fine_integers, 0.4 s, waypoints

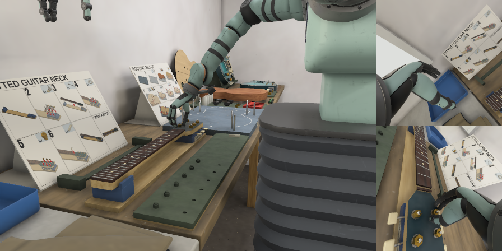R 484 -284 58, 0 -1 -100, 68 74 0, 22, tips 13 22 105, 20 57 106, 5 56 105. L 501 254 390, 0 0 -100, -100 0 0, 70, tips 12 2 105, 18 -80 105, 3 -81 105. Base. Camera 77 774 329, 32 -92 -24, -94 -33 0
48425,-28363,5839,11399,29207,-71,2153,1270,2244,10465,1982,5667,10553,542,5648,10535,50119,25367,38954,-22167,22229,-71,6983,1223,202,10475,1751,-8019,10528,337,-8062,10543,0,0,0

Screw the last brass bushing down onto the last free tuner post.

48415,-28483,5809,-1359,31335,8,2166,1280,2230,10404,1981,5647,10556,542,5715,10490,50148,25374,38924,-22171,22231,-65,6981,1230,202,10478,1748,-8030,10527,339,-8083,10543,-4,-5,-2
